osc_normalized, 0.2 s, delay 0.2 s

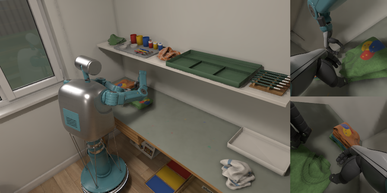R 619 -81 875, 0 -15 -99, 27 95 -14, 47, tips 15 16 124, 21 77 125, 4 78 126. L 460 -85 884, 25 4 -97, -95 -18 -25, 46, tips 15 -16 124, 21 -78 125, 4 -77 125. Base. Camera -763 -1158 1875, 69 50 -52, 54 -84 -9

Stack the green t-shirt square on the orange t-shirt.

[-0.015, -0.004, -0.065, -0.013, 0.008, 0.045, -0.01, 0.002, -0.007, -0.001, 0.000, 0.000, 0.000, 0.000, 0.000, 0.000, 0.008, -0.004, -0.088, 0.005, -0.005, -0.007, 0.03, 0.000, 0.000, 0.000, 0.000, 0.000, 0.000, 0.000, 0.000, 0.000, 0.000, 0.000, 0.000]
